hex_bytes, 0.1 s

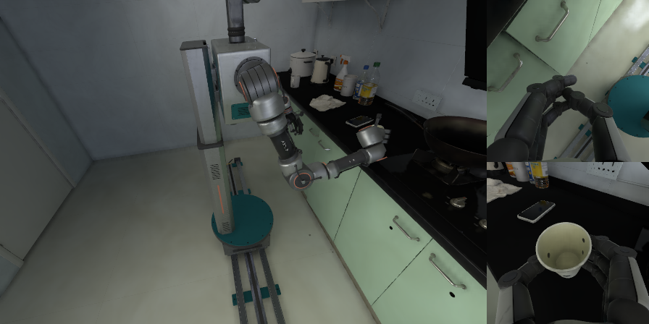R 619 545 875, 59 41 70, 79 -13 -59, 52, tips 0 -39 145, 23 31 147, 0 31 146, -23 28 146. L 315 677 1159, 43 87 -26, -70 13 -70, 0, tips 0 0 141, 23 4 143, 0 -10 149, -23 4 143. Base. Camera 1422, -4 61 79, 100 6 0

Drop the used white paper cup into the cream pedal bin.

8087DC6DE8057FA7F3B6A800800800800800800800800800800800800800800800800800800FFC8007C27D880082B7E98008297F380082B7E9800800800
